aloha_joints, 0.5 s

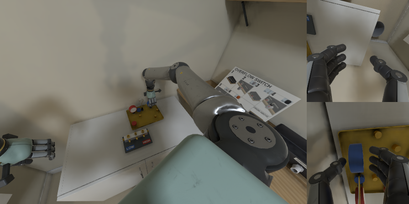R joints 87 36 -125 47 -59 22 -56, 634 -452 81, 0 0 -100, -96 28 0, 50, tips 0 -35 145, 23 32 147, 0 32 147, -23 32 147. L joints 119 47 -111 121 -75 7 62, 501 211 318, 19 -4 -98, 19 98 0, 52, tips 0 36 145, 23 -34 147, 0 -34 147, -23 -34 147. Torso joints 830. Base. Head -40 46. Camera 118 -52 758, 53 -45 -72, -64 -77 0
[2.077, 0.819, -1.946, 2.116, -1.304, 0.120, 1.082, 0.41, 0.000, 0.036, 0.145, 0.023, -0.034, 0.147, 0.000, -0.034, 0.147, -0.023, -0.034, 0.147, 1.511, 0.633, -2.174, 0.824, -1.033, 0.377, -0.970, 0.40, 0.000, -0.035, 0.145, 0.023, 0.032, 0.147, 0.000, 0.032, 0.147, -0.023, 0.032, 0.147, 0.830, 0.000, 0.000, 0.000, -0.695, 0.798]

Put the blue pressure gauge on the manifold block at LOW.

[2.077, 0.819, -1.946, 2.116, -1.304, 0.120, 1.082, 0.41, 0.000, 0.036, 0.145, 0.023, -0.034, 0.147, 0.000, -0.034, 0.146, -0.023, -0.034, 0.147, 1.501, 0.620, -2.180, 0.796, -1.028, 0.392, -0.977, 0.26, 0.000, -0.025, 0.145, 0.023, 0.022, 0.147, 0.000, 0.022, 0.147, -0.023, 0.022, 0.147, 0.830, 0.000, 0.000, 0.000, -0.693, 0.798]
